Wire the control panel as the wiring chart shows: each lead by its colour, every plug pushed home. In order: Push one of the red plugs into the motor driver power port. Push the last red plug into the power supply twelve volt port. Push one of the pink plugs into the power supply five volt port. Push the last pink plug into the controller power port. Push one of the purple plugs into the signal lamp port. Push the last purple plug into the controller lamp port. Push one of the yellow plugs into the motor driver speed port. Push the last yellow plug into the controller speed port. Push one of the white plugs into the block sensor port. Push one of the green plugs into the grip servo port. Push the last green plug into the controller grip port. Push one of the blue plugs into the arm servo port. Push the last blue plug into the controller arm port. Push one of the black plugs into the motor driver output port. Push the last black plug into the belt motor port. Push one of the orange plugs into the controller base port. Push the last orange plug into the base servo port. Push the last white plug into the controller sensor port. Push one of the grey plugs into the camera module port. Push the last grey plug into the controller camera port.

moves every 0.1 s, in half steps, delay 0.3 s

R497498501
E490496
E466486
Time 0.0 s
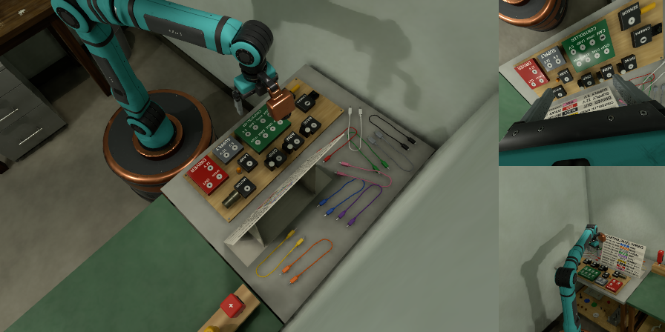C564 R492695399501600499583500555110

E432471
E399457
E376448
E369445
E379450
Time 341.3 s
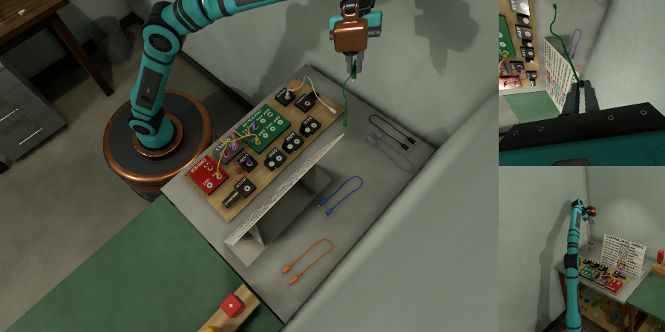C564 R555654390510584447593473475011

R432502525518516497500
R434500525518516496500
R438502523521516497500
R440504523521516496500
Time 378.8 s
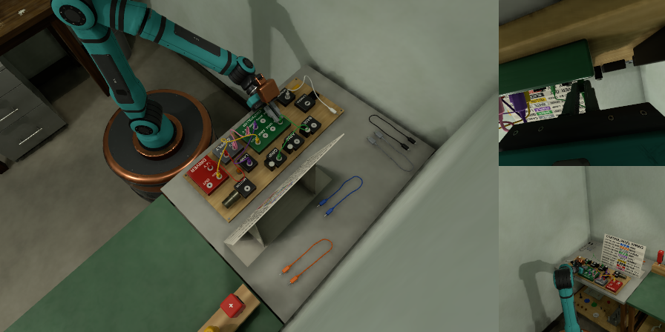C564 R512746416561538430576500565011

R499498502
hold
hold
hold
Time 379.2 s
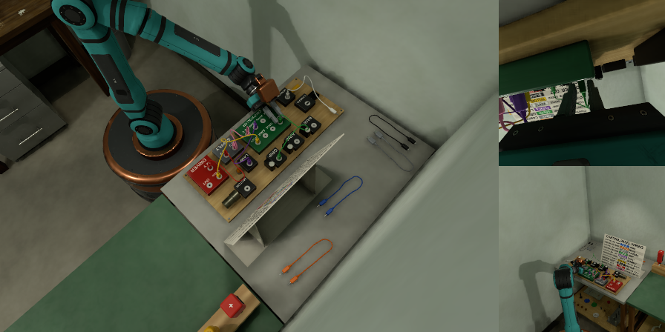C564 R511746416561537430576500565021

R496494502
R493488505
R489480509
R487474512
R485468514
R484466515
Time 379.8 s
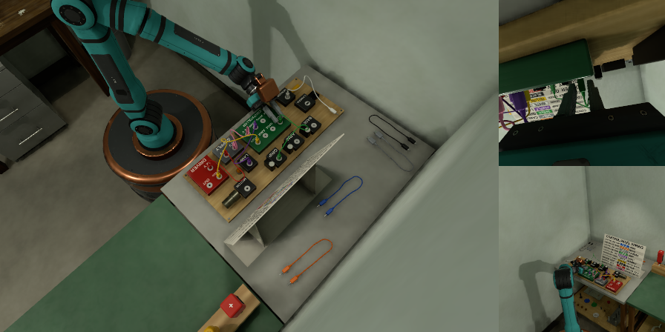C564 R511745417561537430576500565021

R486466517
R486468517
R490474512
R491480508
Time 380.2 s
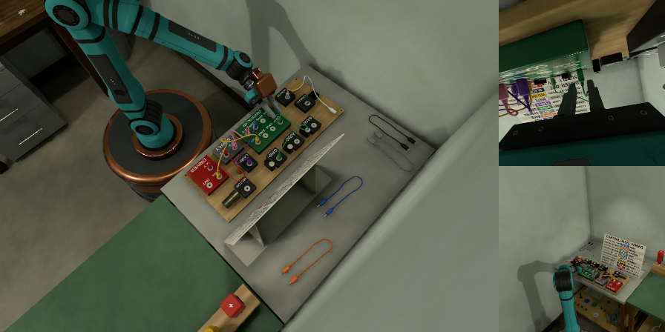C564 R509740419561537430576500565021

hold
hold
hold
R497492503
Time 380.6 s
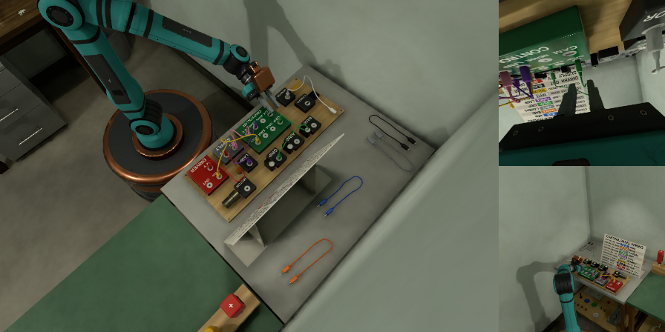C564 R507736421561537430576500565021

R497484503
R498470506
R499460507
R502446510500502500500
R505436510501506498500
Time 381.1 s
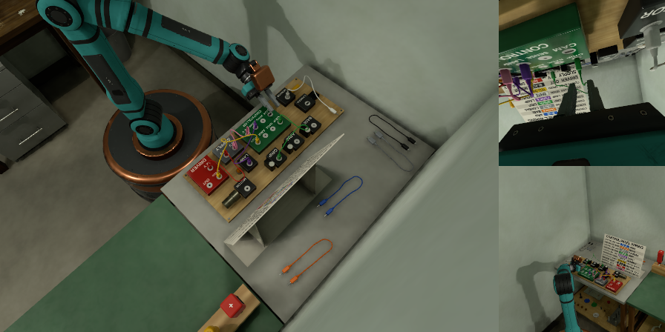C564 R507734422561537430576500565021

R513434506500512497500
R524436499501518496503
R539444490501524496500
R552448484502528494496
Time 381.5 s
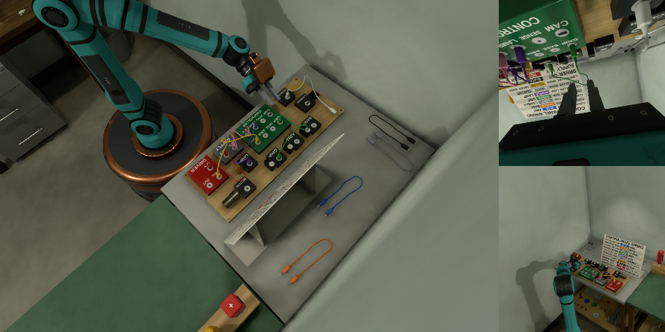C564 R508727423560537429576500565021

R562454477502530494500
R571460474503532492500
R574464471504534493505
R576466469503534495500
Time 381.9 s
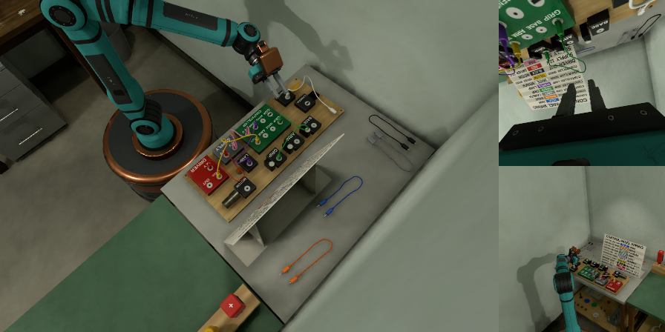C564 R514716422551536422584497553024

R574470465504534495500
R573476459504534495500
R570486455506534495500
R570494451505534497500
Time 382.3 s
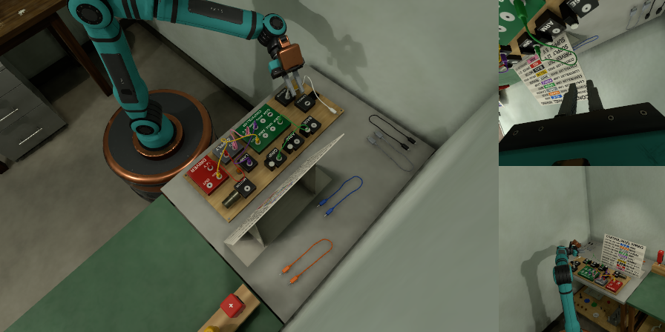C564 R526710418537537415593493537019

R569500446505534497500
R568502443506532497500
R567506441506532496500
R564510440508532498500
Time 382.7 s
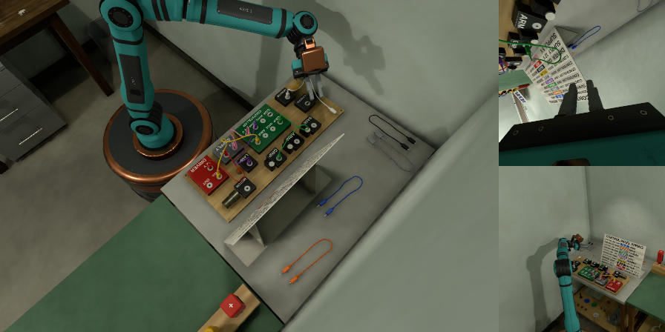C564 R540707410519539410598490516019

R558518438508532500500
R551524436510532499500
R542534434510532499500
R532540433510532500500
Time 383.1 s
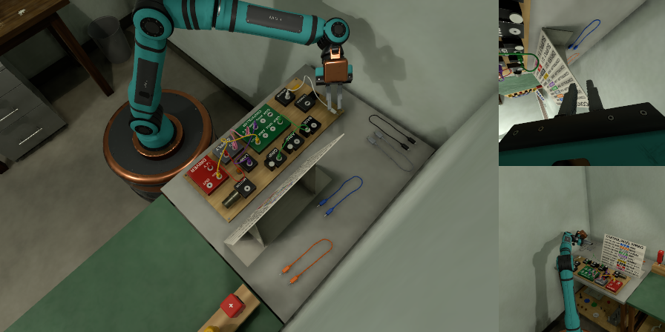C564 R555708398498544410599488492019

R527546432510532500500
R523548432513532500500
R524550432513532500500
R523552432515530500500
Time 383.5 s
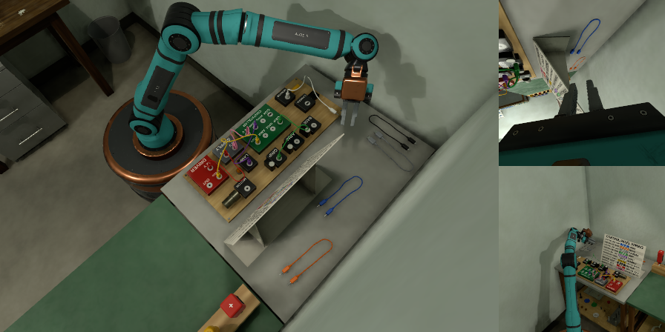C564 R563713388483549415596489474019

R519550433516530501500
R513546436516528500500
R506544440513524502500
R501542444511520502500
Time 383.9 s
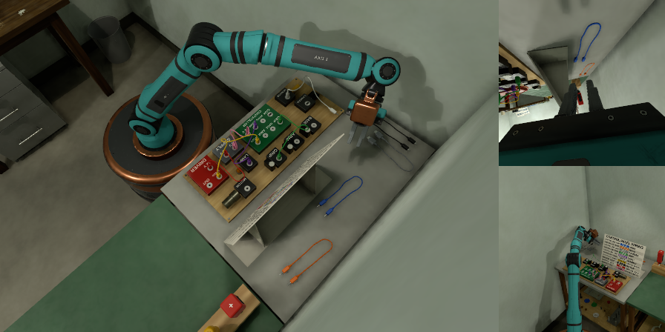C564 R568723375466556424589492454019

R491538447508516501500
R485536451507510499500
R478532451503506500500
R478532453
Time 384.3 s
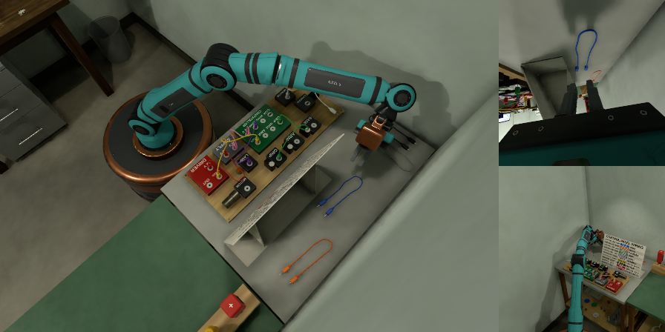C564 R571733362453563438579498438019

R479532452
R482532455
R483526462
R485520468
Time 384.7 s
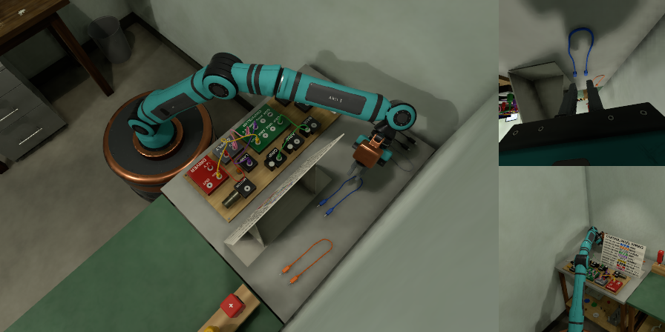C564 R568740353450565443575500434019

R487512476
R490508485
R495502494
hold
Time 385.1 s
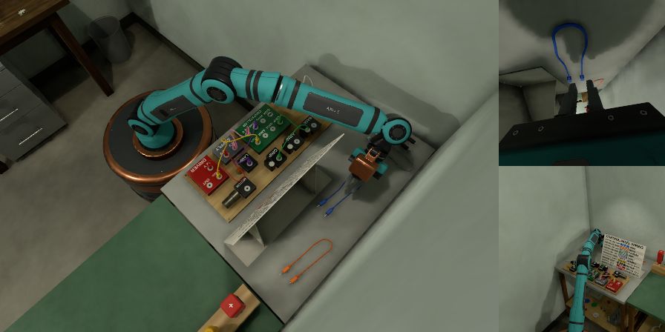C564 R565746345450564442575500434019

hold
R496500498502500499503
R493506495500502497497
R491516492499504498500
R489522491499506498500
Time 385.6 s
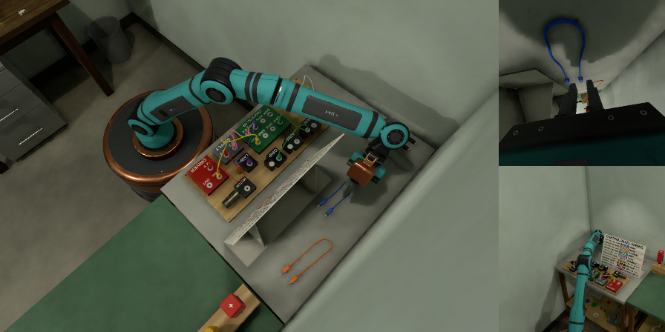C564 R564747343450564442575500434019

R491524490
R491520490500504500500
R492514494
R493512495
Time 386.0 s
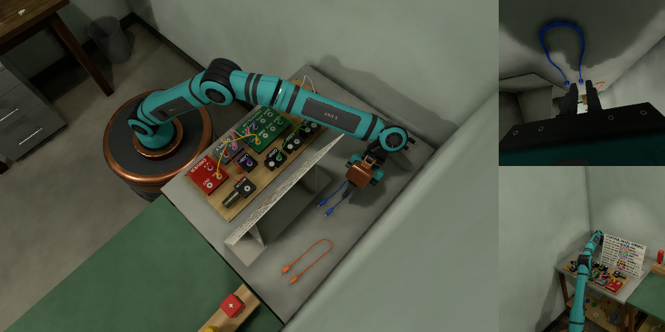C564 R564749342449565443574499433016

R494508497
R494506497
R494504497
R496502498
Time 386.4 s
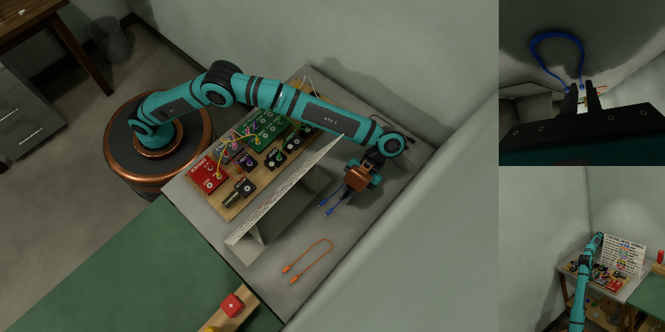C564 R562754340448565444573499432016

hold
hold
R497496500501500499484
hold
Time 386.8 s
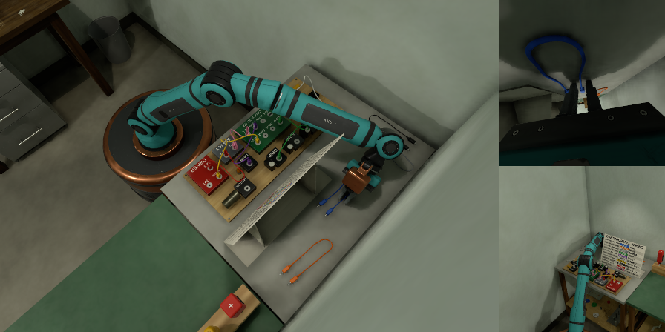C564 R562755340448565444573499432016

R497496500
hold
hold
hold
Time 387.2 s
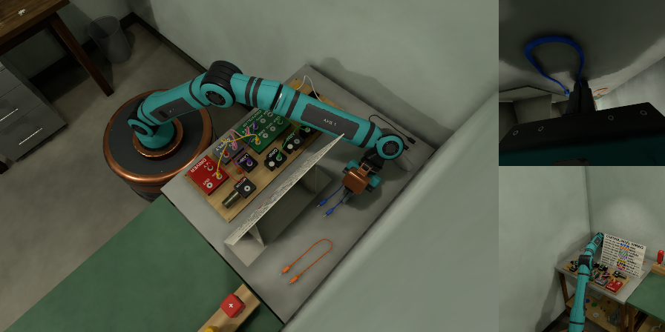C564 R562755340448565445573500432001

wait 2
R500496503
R503496506
R508496512
R512494516
R518494522
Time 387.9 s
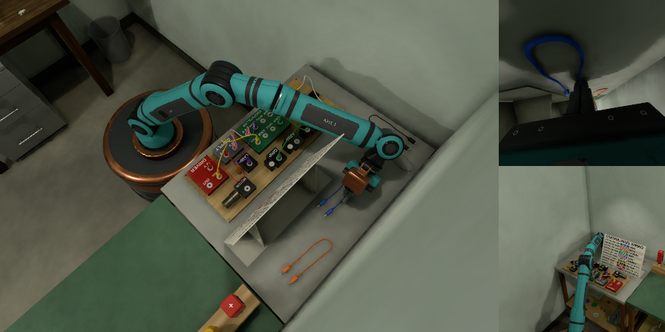C564 R562755340448565445573500432001

R520494525
R522496526
R522496526
R522498526
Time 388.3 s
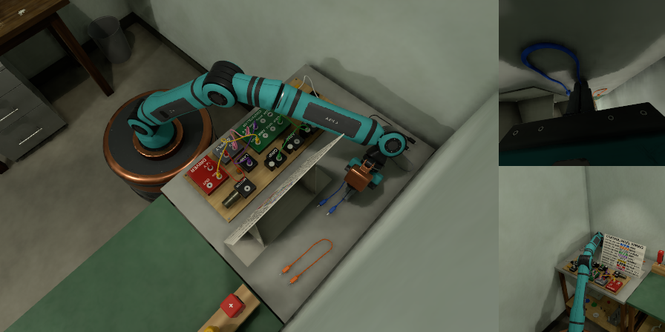C564 R564755342448565445573500432001

R522498526
R520498525
R519496523
R514496520
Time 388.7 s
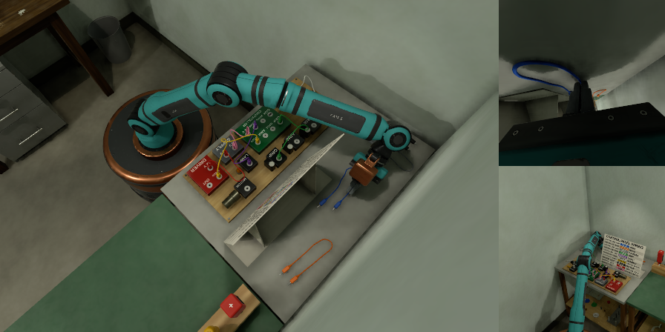C564 R569755347448565445573500432001

R511496514
hold
R500498503500500500519
hold
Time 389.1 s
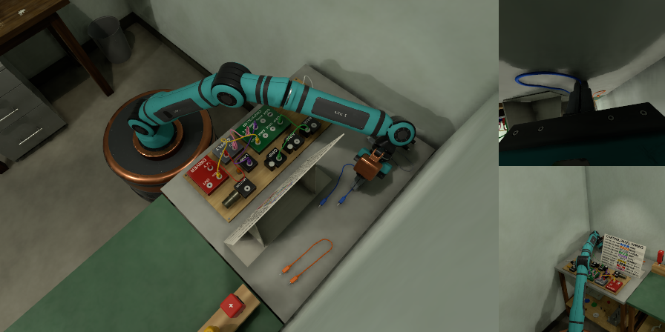C564 R573755351448565445573500432001

hold
hold
hold
hold
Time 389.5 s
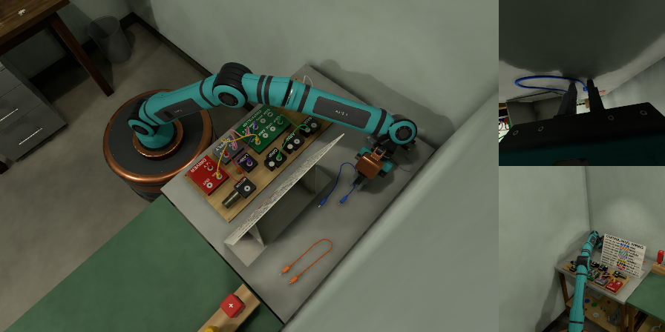C564 R574755352448565445573500432020

hold
hold
hold
hold
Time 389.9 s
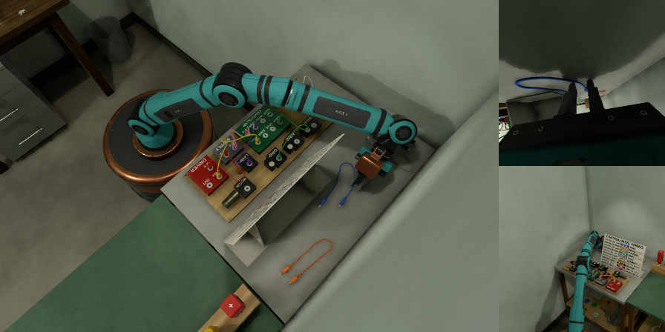C564 R574755352448565444573500432020

R494496497500498500500
R490494493499496501500
R482494484499494501500
R478494476499490501504
